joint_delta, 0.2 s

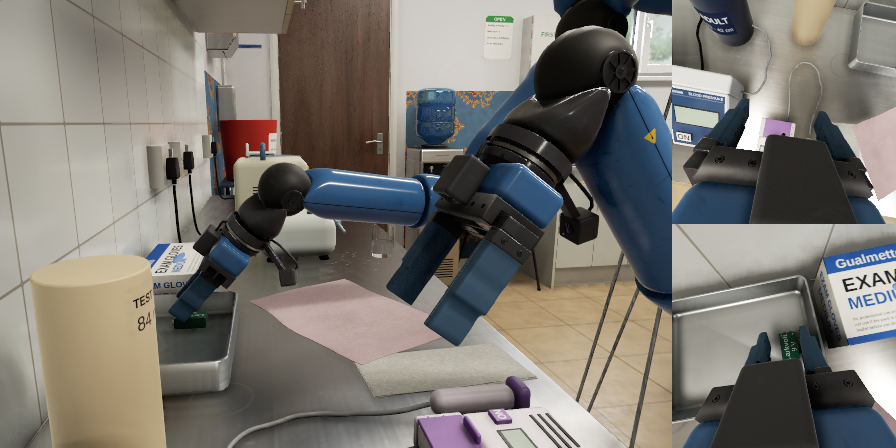R joints -17 39 60 -19 -61 21, 783 -71 42, 67 -9 -74, -5 -100 8, 43. L joints 7 11 132 0 -106 -7, 536 273 155, 60 7 -80, 2 -100 -7, 94. Torso joints 647. Camera 660 642 298, -14 -97 -20, -99 14 -1

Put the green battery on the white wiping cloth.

R512491516533504499500
